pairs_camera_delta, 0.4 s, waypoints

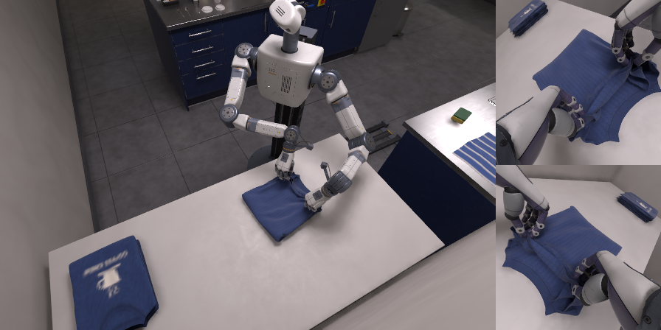R 209 52 1342, 27 60 75, -59 72 -36, 8, tips 16 40 121, 21 61 124, 4 65 124, -13 63 122, -28 65 109. L 306 172 1261, 19 39 90, 93 -38 -3, 0, tips 16 -41 123, 22 -56 126, 4 -55 125, -12 -50 122, -27 -52 110. Base. Camera 1183, 0 -59 -81

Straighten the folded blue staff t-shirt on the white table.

R: position x=+0 y=+3 z=-1 rotation rx=+0.5 ry=-1.3 rz=+1.5 grip=-8 thumb thumb_x=+0 thumb_y=+5 thumb_z=-1 index index_x=+0 index_y=-4 index_z=-1 middle middle_x=+0 middle_y=-5 middle_z=-1 ring ring_x=+0 ring_y=-5 ring_z=+0 little little_x=+1 little_y=-5 little_z=+0 | L: position x=+0 y=+0 z=+0 rotation rx=-0.4 ry=-0.4 rz=+0.3 thumb thumb_x=+1 thumb_y=-11 thumb_z=-4 index index_x=-2 index_y=+8 index_z=-3 middle middle_x=+0 middle_y=+4 middle_z=-2 ring ring_x=+0 ring_y=-1 ring_z=+0 little little_x=+0 little_y=+0 little_z=+0 | base forward=+0 left=+0 turn_left=+0.0
